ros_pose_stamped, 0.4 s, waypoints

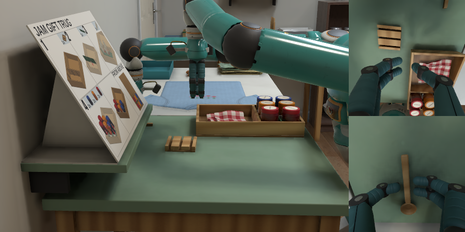R 713 -167 5, 0 -1 -100, -5 100 -1, 22, tips 0 -20 129, 12 19 130, -12 19 131. L 519 -58 140, 0 0 -100, -1 -100 0, 18, tips 0 18 146, 12 -17 146, -12 -17 146. Base. Camera 505 1112 427, 6 -95 -29, -100 -6 -1
right_pose: {position: {x: 0.7132, y: -0.1672, z: 0.0052}, orientation: {x: 0.026, y: -1.000, z: 0.005, w: 0.001}}
right_gripper: {position: 0.0218}
right_thumb: {thumb_x: 0.0000, thumb_y: -0.0200, thumb_z: 0.1295}
right_index: {index_x: 0.0115, index_y: 0.0187, index_z: 0.1301}
right_middle: {middle_x: -0.0115, middle_y: 0.0190, middle_z: 0.1308}
left_pose: {position: {x: 0.5189, y: -0.0580, z: 0.1403}, orientation: {x: 1.000, y: -0.003, z: -0.002, w: 0.001}}
left_gripper: {position: 0.0178}
left_thumb: {thumb_x: 0.0000, thumb_y: 0.0179, thumb_z: 0.1456}
left_index: {index_x: 0.0115, index_y: -0.0171, index_z: 0.1465}
left_middle: {middle_x: -0.0115, middle_y: -0.0169, middle_z: 0.1465}
base: {forward: 0.0000, left: 0.0000, turn_left: 0.000}

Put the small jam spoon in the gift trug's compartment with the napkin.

right_pose: {position: {x: 0.7133, y: -0.1668, z: -0.0010}, orientation: {x: 0.027, y: -1.000, z: 0.005, w: 0.001}}
right_gripper: {position: 0.0216}
right_thumb: {thumb_x: 0.0000, thumb_y: -0.0197, thumb_z: 0.1296}
right_index: {index_x: 0.0115, index_y: 0.0190, index_z: 0.1302}
right_middle: {middle_x: -0.0115, middle_y: 0.0193, middle_z: 0.1301}
left_pose: {position: {x: 0.5186, y: -0.0586, z: 0.1399}, orientation: {x: 1.000, y: -0.003, z: 0.002, w: -0.001}}
left_thumb: {thumb_x: 0.0000, thumb_y: 0.0185, thumb_z: 0.1457}
left_index: {index_x: 0.0115, index_y: -0.0169, index_z: 0.1464}
left_middle: {middle_x: -0.0115, middle_y: -0.0170, middle_z: 0.1464}
base: {forward: -0.0002, left: -0.0004, turn_left: 0.000}
